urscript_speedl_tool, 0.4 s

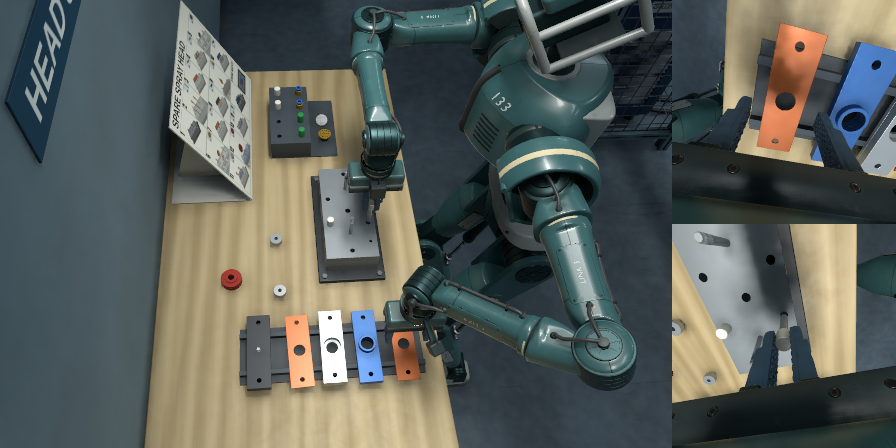R 126 1040 757, 0 100 0, 100 0 9, 14. L 199 1122 489, 0 100 0, -100 0 -9, 66. Base. Camera 1179, 4 83 56, 100 -5 0

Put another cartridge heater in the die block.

speedl(in_tool([0.000, 0.000, 0.021, 0.02, -0.02, 0.00]), a=5) # right
rq_move(254) # right
speedl(in_tool([0.000, 0.000, 0.000, 0.00, 0.00, 0.00]), a=5) # left
rq_move(101) # left
set_base([0.000, 0.000, 0.000])
